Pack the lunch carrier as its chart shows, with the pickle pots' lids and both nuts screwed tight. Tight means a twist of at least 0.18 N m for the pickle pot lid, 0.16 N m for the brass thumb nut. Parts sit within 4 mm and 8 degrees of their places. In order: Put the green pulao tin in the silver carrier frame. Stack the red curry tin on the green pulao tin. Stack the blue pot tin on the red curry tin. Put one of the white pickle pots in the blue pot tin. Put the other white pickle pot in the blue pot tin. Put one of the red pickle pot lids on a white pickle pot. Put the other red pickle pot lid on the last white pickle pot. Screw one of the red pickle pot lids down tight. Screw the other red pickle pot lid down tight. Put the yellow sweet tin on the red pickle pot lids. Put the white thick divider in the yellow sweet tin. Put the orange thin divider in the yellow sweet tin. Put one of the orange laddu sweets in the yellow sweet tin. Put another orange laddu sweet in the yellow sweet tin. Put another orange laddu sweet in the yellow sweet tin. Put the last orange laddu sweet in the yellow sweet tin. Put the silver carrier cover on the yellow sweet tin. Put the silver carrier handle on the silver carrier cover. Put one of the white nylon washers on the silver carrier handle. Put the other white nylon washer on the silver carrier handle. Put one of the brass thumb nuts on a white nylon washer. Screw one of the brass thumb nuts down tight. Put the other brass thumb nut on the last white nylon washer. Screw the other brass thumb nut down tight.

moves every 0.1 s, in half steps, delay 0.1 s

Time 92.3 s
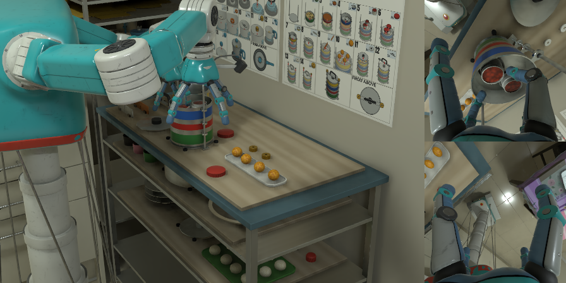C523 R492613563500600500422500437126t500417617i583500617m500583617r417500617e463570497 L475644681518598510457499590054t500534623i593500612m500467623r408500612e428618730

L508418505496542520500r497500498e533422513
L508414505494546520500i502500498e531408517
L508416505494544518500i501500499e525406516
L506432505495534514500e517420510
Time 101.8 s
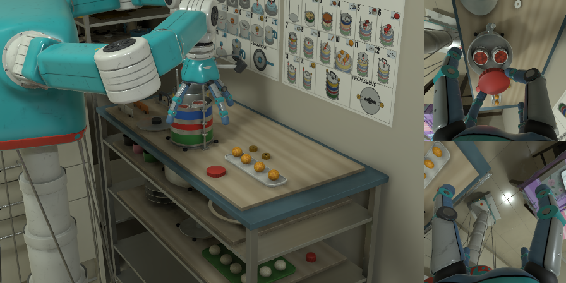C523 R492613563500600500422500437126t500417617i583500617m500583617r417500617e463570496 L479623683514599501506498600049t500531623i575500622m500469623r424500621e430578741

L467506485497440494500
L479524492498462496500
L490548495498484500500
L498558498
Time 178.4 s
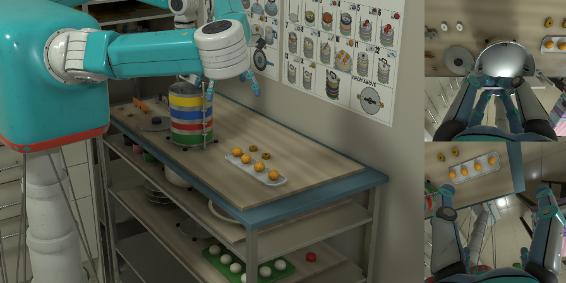C523 R507613602500600500450500413126t500417617i583500617m500583617r417500617e504570530 L479630689500600500597500477003t500508622i509500621m500492622r492500622e414566721

L500534498i483503489r519502487
L500532498i483503489r519503487
L498526498i483503489r519503487
L498518498500500500500i483503489r519503487
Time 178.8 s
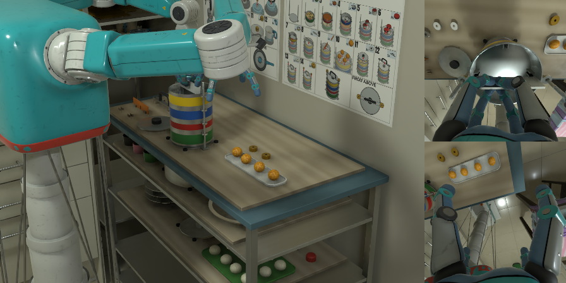C523 R507613602500600500450500413126t500417617i583500617m500583617r417500617e504570530 L479638689499600499597501476003t500508622i509500621m500492622r492500622e415571721

L498516500i483503489r519503487
L498516500i483503489r519503487
L498514500i483503489r519503487
L500514500i483503489r519503487
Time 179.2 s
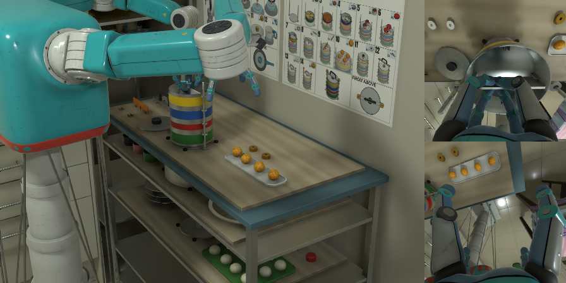C523 R507613602500600500450500413126t500417617i583500617m500583617r417500617e504570530 L479643689499600499597501476003t500508622i509500621m500492622r492500622e416573721

Li483503489r519503487
L498500498i483503489r519503487
Li483503489r519503487
Li483503489r519503487
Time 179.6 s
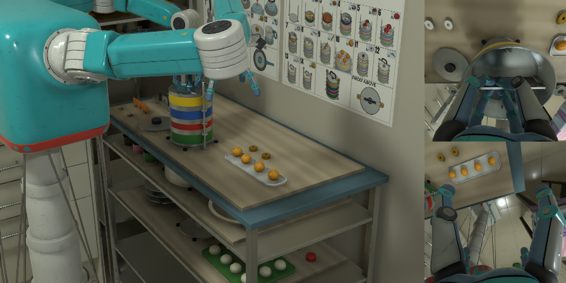C523 R507613602500600500450500413126t500417617i583500617m500583617r417500617e504570530 L479644689499600499597501476003t500508622i509500621m500492622r492500622e416574721

Lt500490494i487502493m500513493r515502491
Lt500496498i495501498m500505498r505501497
L498498500t500501500i501500500m500499500r499500500
Lt500502500i502500500m500498500r498500500
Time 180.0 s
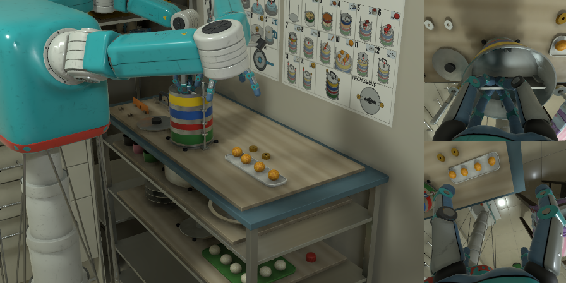C523 R507613602500600500450500413126t500417617i583500617m500583617r417500617e504570530 L479644689499600499597501476004t500509622i509500622m500491622r491500622e416574721

L498496498t500503500i503500500m500497500r497500500
Lt500504500i504500500m500496500r496500500
L500492500t500512501i512500501m500488501r487500501
L500474500t500513501i514500501m500487501r487500501
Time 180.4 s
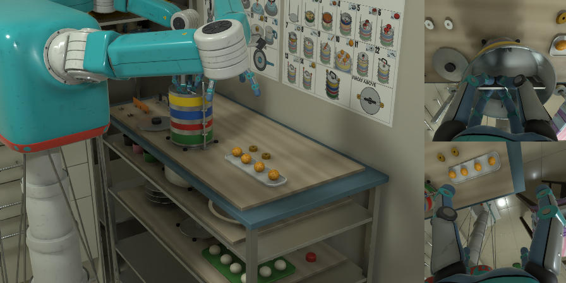C523 R507613602500600500450500413126t500417617i583500617m500583617r417500617e504570530 L479644689499600499597501476012t500513622i512500622m500488622r488500622e416574721

L498452498t500509501i509500501m500490501r490500501e496466500
L498432498t500503500m500496500r496500500
L498420500m500499500r499500500
L494432503
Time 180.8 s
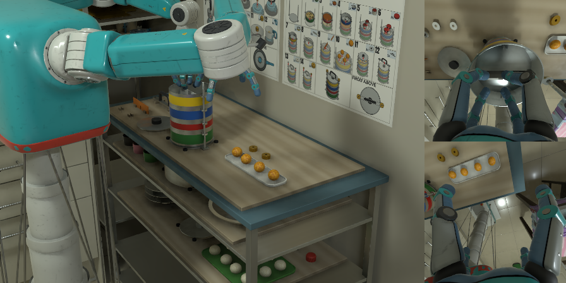C523 R507613602500600500450500413126t500417617i583500617m500583617r417500617e504570530 L479633689499600499597501476032t500523623i523500623m500477623r477500623e415566721

L489450511
L477470526
L466486543
L452494562
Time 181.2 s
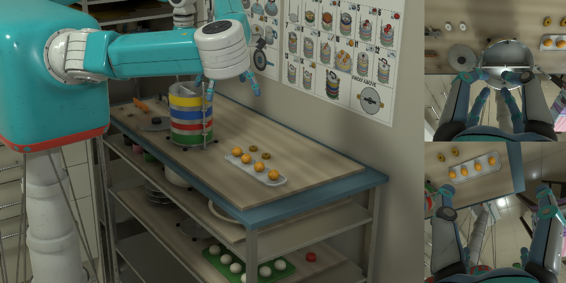C523 R507613602500600500450500413126t500417617i583500617m500583617r417500617e504570530 L476624693499600499597501476032t500523623i523500623m500478623r477500623e410562726

L443494575
L438494579502500498500
L436494580
L436496580
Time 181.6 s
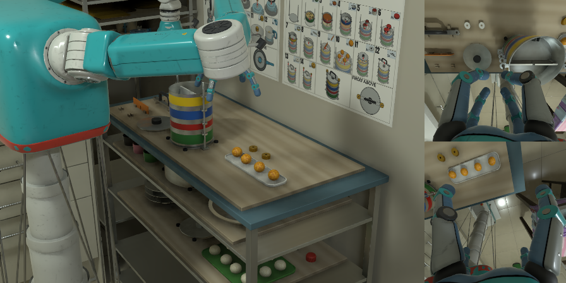C523 R507613602500600500450500413126t500417617i583500617m500583617r417500617e504570530 L464624710500600500597500476032t500523623i523500623m500478623r477500623e395560739

L438502579
L441520577502500500500
L443536573
L450550566
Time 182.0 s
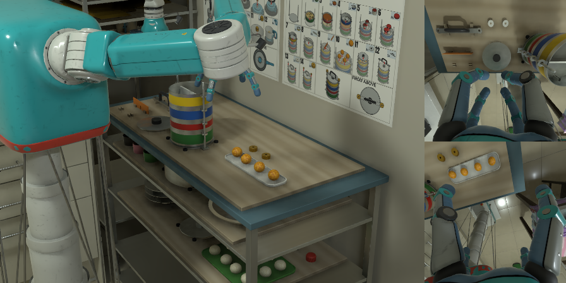C523 R507613602500600500450500413126t500417617i583500617m500583617r417500617e504570530 L451627728500600500597500476032t500523623i523500623m500478623r477500623e379562747

L452560560
L454566558e460524516
L454566558
L454566558
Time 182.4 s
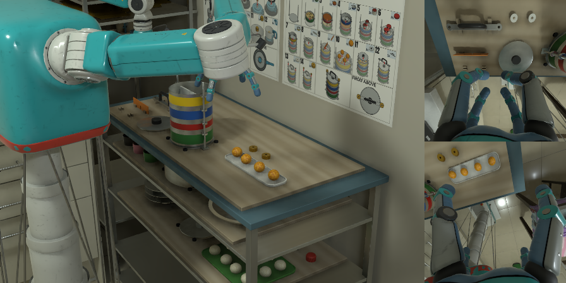C523 R507613602500600500450500413126t500417617i583500617m500583617r417500617e504570530 L441641741500600500597500476032t500523623i523500623m500478623r477500623e370568751

L454566558
L457562556
L459558550
L468546541
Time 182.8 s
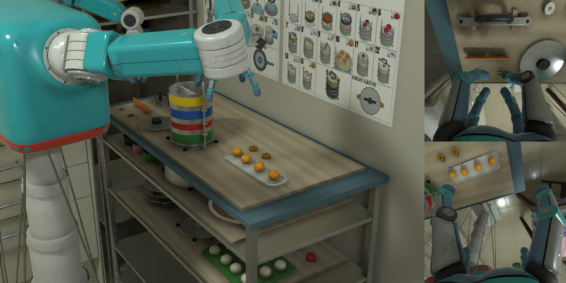C523 R507613602500600500450500413126t500417617i583500617m500583617r417500617e504570530 L431656754500600500597500476032t500523623i523500623m500478623r477500623e363575754

L477530528
L489514513
hold
hold
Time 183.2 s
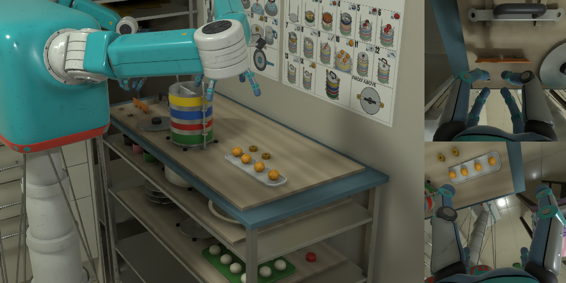C523 R507613602500600500450500413126t500417617i583500617m500583617r417500617e504570530 L427663760500600500597500476032t500523623i523500623m500478623r477500623e361578754

hold
hold
L505512509
L512530519500500502500
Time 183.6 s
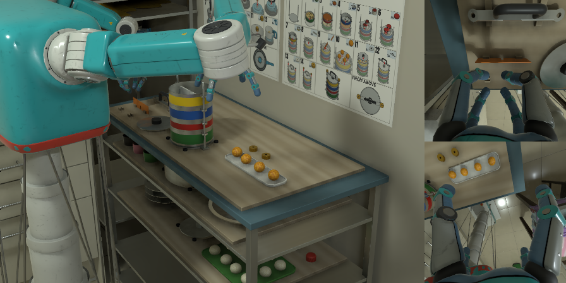C523 R507613602500600500450500413126t500417617i583500617m500583617r417500617e504570530 L427663760500600501597500476032t500523623i523500623m500478623r477500623e362579754

L514542521
L512544519
L505542511
L500532504
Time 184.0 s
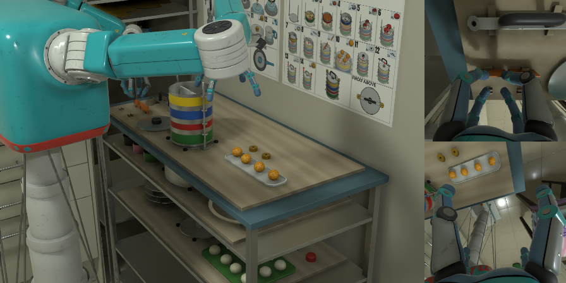C523 R507613602500600500450500413126t500417617i583500617m500583617r417500617e504570530 L430673764499600500597501476032t500523623i523500623m500478623r477500623e368586753

L498518500
hold
hold
hold
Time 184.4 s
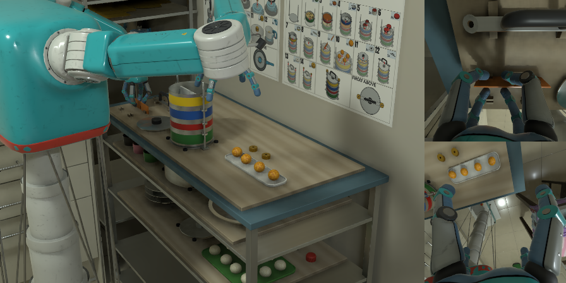C523 R507613602500600500450500413126t500417617i583500617m500583617r417500617e504570530 L430677764499600500597501476032t500523623i523500623m500478623r477500623e368587752

Lt500496500i496500500m500504500r505500500
hold
Lt500496500i496500500
Lt500496500i496500500m500504500r505500500
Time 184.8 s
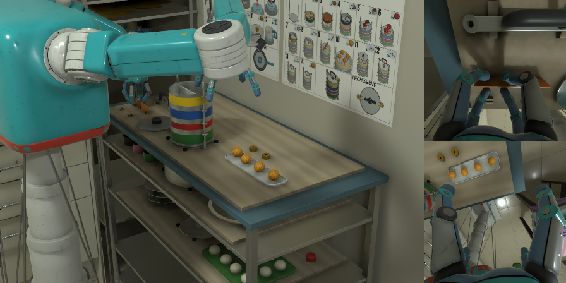C523 R507613602500600500450500413126t500417617i583500617m500583617r417500617e504570530 L430677764500600500597501476026t500520623i520500623m500480623r481500623e368587752

Lt500496500i496500500m500504500r505500500
Lt500496500i496500500m500504500r505500500
Lt500496500i496500500m500504500r505500500
Lt500496500i495500500m500504500r505500500
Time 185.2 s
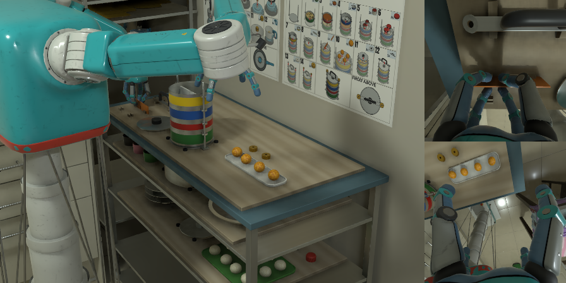C523 R507613602500600500450500413126t500417617i583500617m500583617r417500617e504570530 L430677764500600500597501476018t500515623i516500623m500484623r486500623e368587752

Lt500496500m500504500r505500500
Lt500496500i495500500m500505500
Li497500500m500503500r501500499
Lt500496498i493500497m500507497r508500496
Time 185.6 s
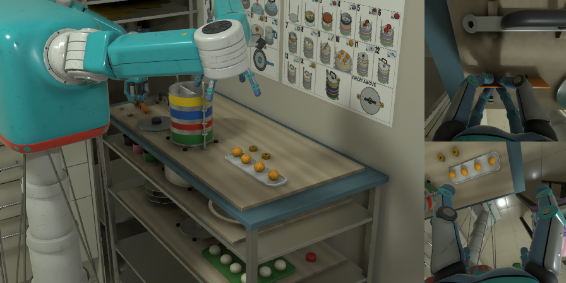C523 R507613602500600500450500413126t500417617i583500617m500583617r417500617e504570530 L430677764500600500597501476009t500511623i512500623m500488623r490500623e368587752

Lt500490494i485500491m500514491r516500490
Lt500486491i479500485m500521486r523500485
L500486500i481500487m500518488
L500468500i482500488r520500487
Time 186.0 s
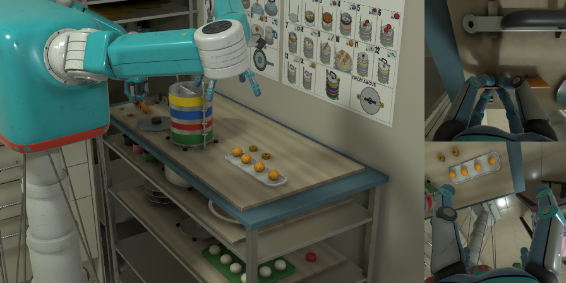C523 R507613602500600500450500413126t500417617i583500617m500583617r417500617e504570530 L430677764500600500597501476002t500508621i508500621m500493621r493500622e368587753

L498458498
L498458498
L498468500
L498482500
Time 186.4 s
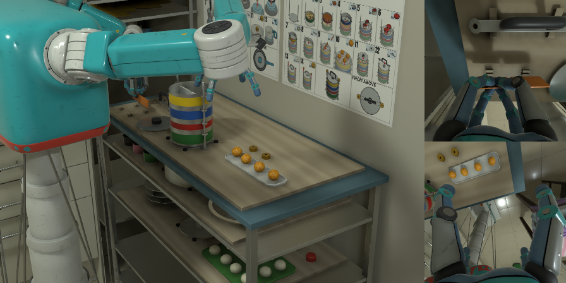C523 R507613602500600500450500413126t500417617i583500617m500583617r417500617e504570530 L431669764500600500597500476002t500508621i508500621m500493621r493500622e366583753

hold
hold
L500474500
L500452498
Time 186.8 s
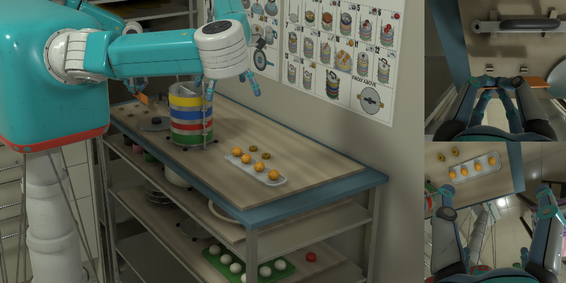C523 R507613602500600500450500413126t500417617i583500617m500583617r417500617e504570530 L430667764499600500597501476002t500508621i508500621m500493621r493500622e366581753

Re500500500 L507442491500506500500e498466500
L514442477498512500500
L528438462498522500500
L539434447500532500500
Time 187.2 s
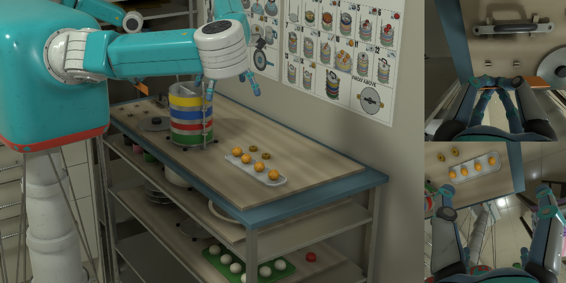C523 R507613602500600500450500413126t500417617i583500617m500583617r417500617e504570530 L433655761500600500595500470002t500508621i508500621m500493621r493500622e366575753

L546428438500536500500
L548424436500536500500
L546424436500538500500
L546424436500538500500
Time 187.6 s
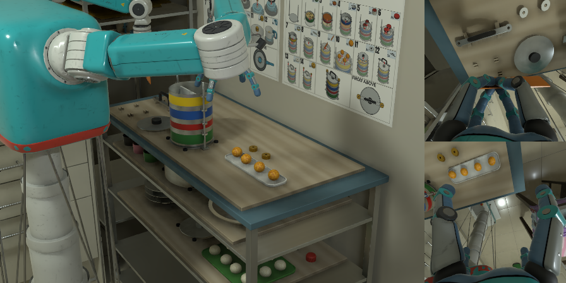C523 R507613602500600500450500413126t500417617i583500617m500583617r417500617e504570530 L443640748500600500583500445002t500508621i508500621m500493621r493500622e373568751

L548424434498538500500
L550426432498538500500
L553434429500542500500e553470471
L555446425500544500500e564474464
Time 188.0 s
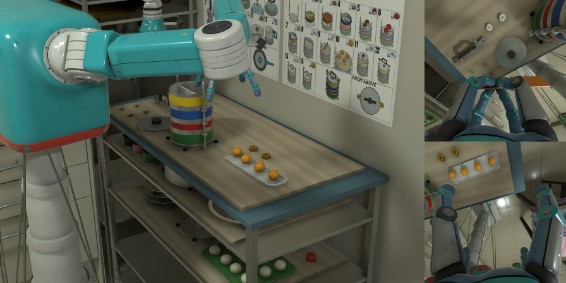C523 R507613602500600500450500413126t500417617i583500617m500583617r417500617e504570530 L454625733500600500564500423002t500508621i508500621m500493621r493500622e384562745

L560464419500548500500
L564484416500550500500
L564494416500550500500
L564498414500552498500
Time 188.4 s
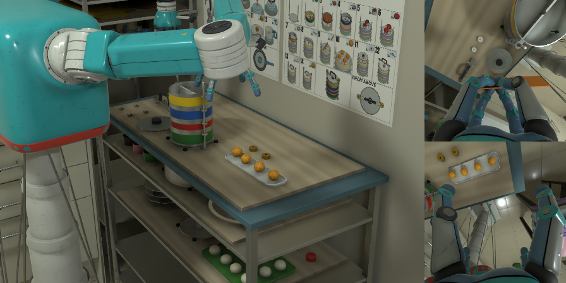C523 R507613602500600500450500413126t500417617i583500617m500583617r417500617e504570530 L468619715499600500531500405002t500508621i508500621m500493621r493500622e400561735

L562498411500552498500
L562500413500550500500
L555500425500544500500
L546502438500536498500i483501489m500516490r519501487
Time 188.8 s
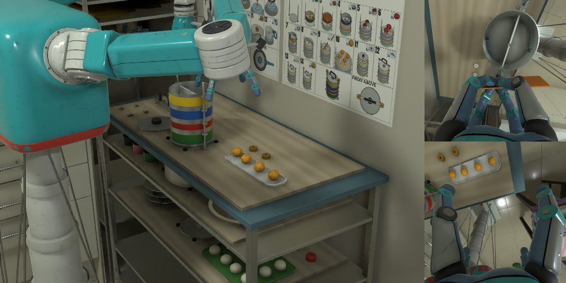C523 R507613602500600500450500413126t500417617i583500617m500583617r417500617e504570530 L482620697499600500493500400002t500508621i508500621m500493621r493500622e415564720

L528512460500524498500
L514528477500514498500
L505538492
L500538498
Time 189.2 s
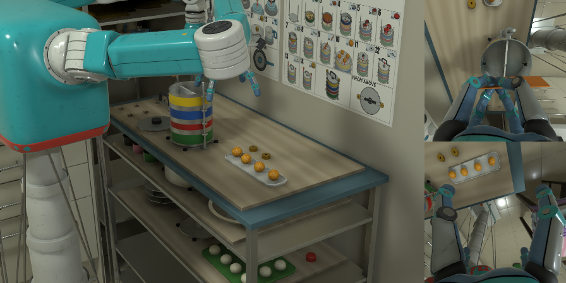C523 R507613602500600500450500413126t500417617i583500617m500583617r417500617e504570530 L487624689500600500476500403002t500508621i508500621m500493621r493500622e419568714

L498522500
L498504498
hold
hold
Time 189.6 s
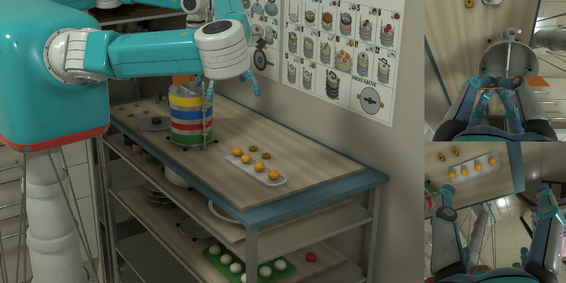C523 R507613602500600500450500413126t500417617i583500617m500583617r417500617e504570530 L487629689500600500477500403002t500508621i508500621m500493621r493500622e419570715

hold
L496514500502502504500
L494530499501504508500
L494536497501504506500
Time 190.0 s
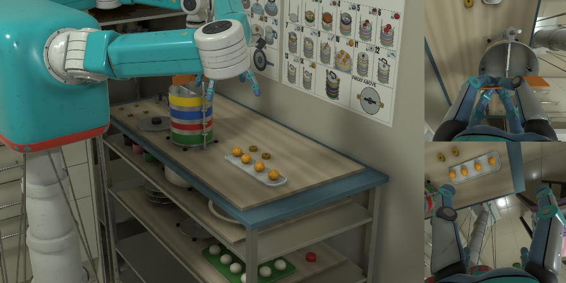C523 R507613602500600500450500413126t500417617i583500617m500583617r417500617e504570530 L487632689498600500476500403002t500508621i508500621m500493621r493500622e420572713

L498534500
L498528500i483501490r520501487
L498520500i483501490r520501487
L498516498i483501489r520501486
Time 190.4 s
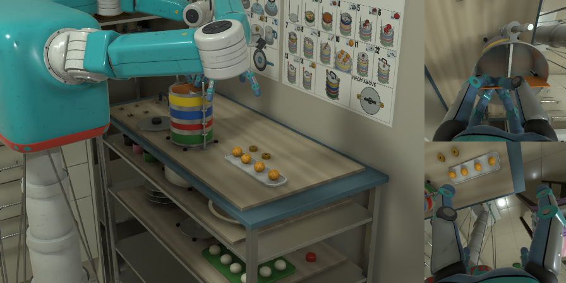C523 R507613602500600500450500413126t500417617i583500617m500583617r417500617e504570530 L487639689496600501474500403002t500508621i508500621m500493621r493500622e421576713

L498518500i483501489r520501487
L498518500i483501489r520501487
L498516500i483501489r520501487
Li483501489r520501486
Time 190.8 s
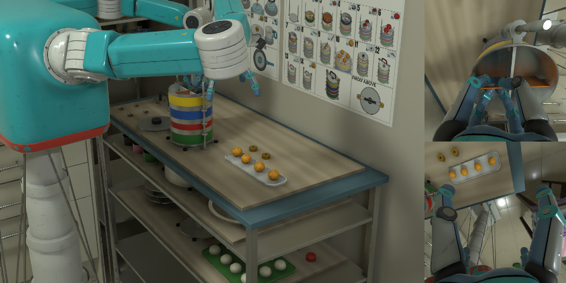C523 R507613602500600500450500413126t500417617i583500617m500583617r417500617e504570530 L487644689496600501474500403002t500508621i508500621m500493621r493500622e421578713

Li483501489r520501486
Li483501489r520501486
Li483501489r520501486
Li483501489r520501486
Rt500502501i502500499m500498501r498500499 Li483501489r520501486
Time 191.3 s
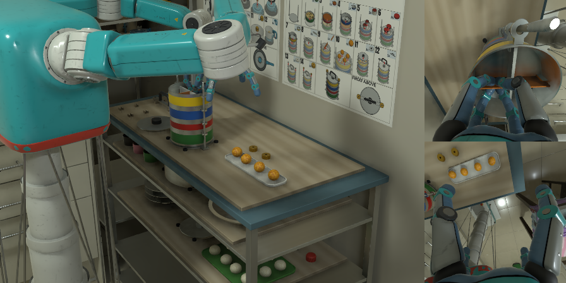C523 R507613602500600500450500413126t500417617i583500617m500583617r417500617e504570530 L487644689497600501474500403002t500508621i508500621m500493621r493500622e421578713

Rt500505503i506500497m500495503r494500496 Li483501489r520501486
Rt500508505i510500494m500492505r489500493 Li483501489r520501486
Rt500508505m500491505r491500494 Li483501489r520501486
Rt500506503i509500494 Li483501489r520501486
Ri505500496r496500497 Li483502489r520501486
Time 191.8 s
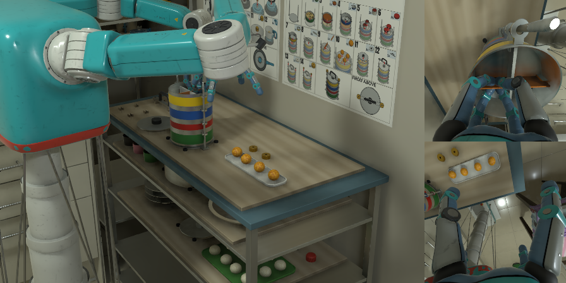C523 R507613602500600500450500413126t500425622i591500612m500576622r408500612e504570530 L487644689497600501474500403002t500508621i508500621m500493621r493500622e421578713

Ri504500497 Li483502489r520501486
Rr497500498 Li483502489r520501486
Rt500504500m500495500 Lt500491495i487501492m500512493r515501490
Rt500512500m500488500 Lt500497498i495500498m500504498r506500497
Rt500512500m500488500 Lt500501500i501500500m500499500r499500500
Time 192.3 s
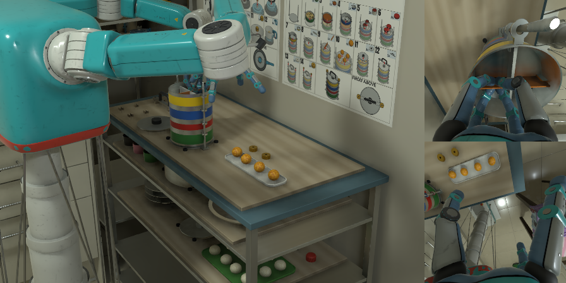C523 R507613602500600500450500413123t500432623i597500608m500568623r404500608e504570530 L487644689497600501474500403002t500508621i508500621m500492621r493500622e421578713

Rt500511500m500489500 L498498500t500502500i502500500m500498500r498500500
Rt500507500m500489500 Lt500503500i503500500m500497500r497500500
Rt500506500m500489500 Lt500503500i503500500m500497500r497500500
R500496504t500505500m500489500 L498492498i503500500
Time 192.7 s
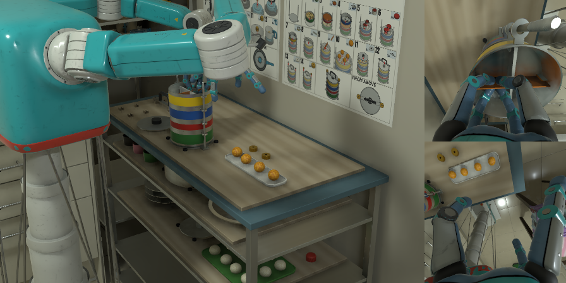C523 R507613602500600500450500413097t500444623i597500608m500554623r404500609e504570530 L487644689497600501475500403008t500511621i511500622m500490621r490500622e421578713

R502500522502500502500t500505500m500489500 L500474498t500502500
R506504545t500506500m500488500 L500450500t500500499
R511510571504500504500t500508500m500488500 L500428500500500498500t500501501i502500501m500498501r497500501
R514514592505500507500t500508500m500488500 L498412500t500502501i502500501m500497501r496500500
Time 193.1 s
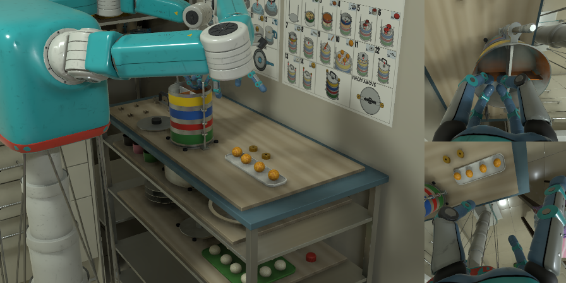C523 R509614612498600501450500413077t500451623i597500608m500542623r404500609e508574539 L487635689497600501475500403011t500512621i513500622m500488621r489500622e420573713

R515514602505500509500t500508500m500488500 L494412501498500496500t500503502i503500502r496500501
R514514604505500509500t500507500m500488500 L487422505i502500501m500497501
R514514604505500507500t500511500m500494500 L470444515
R515514602505500507500t500512500m500494500 L451464526i501500500
